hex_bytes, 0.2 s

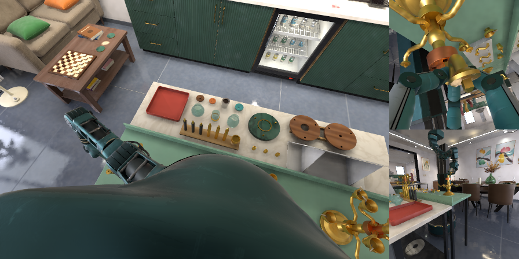R -311 711 225, 61 75 -23, 78 -54 30, 10, tips 0 -10 152, 7 4 153, -18 11 154. Base. Camera 1719, 0 89 46, 100 0 0

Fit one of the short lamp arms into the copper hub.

80A7F0810800800800FFF800800800800800800800800800800800800
